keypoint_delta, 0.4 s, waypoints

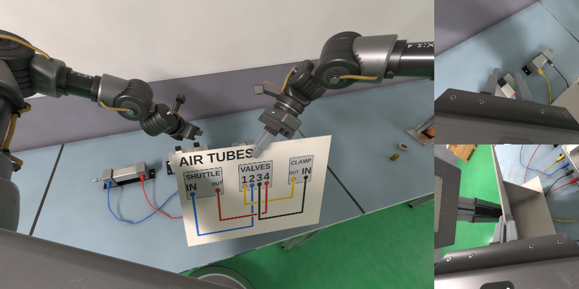R 98 373 292, -55 68 -48, -14 50 86, 3. L -82 494 491, 39 75 54, 82 0 -58, 32. Base. Head 12 50. Camera 671, 0 76 65, 100 0 0

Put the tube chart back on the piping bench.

R500542501500501501501497494 L500500500 B500500500 E500500
